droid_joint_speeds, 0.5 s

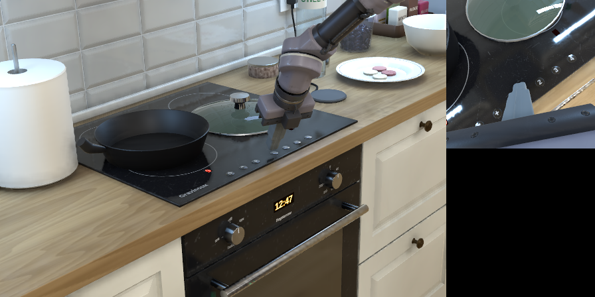R joints 78 75 59 -51 31 -116, 100 -707 922, -21 -48 -85, -91 41 0, 0. Torso joints 280. Camera 1240 283 1537, -65 -65 -38, -70 72 -4

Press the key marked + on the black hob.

[-0.15, 0.07, -0.12, 0.04, 0.03, -0.07, 1.00, 0.000]
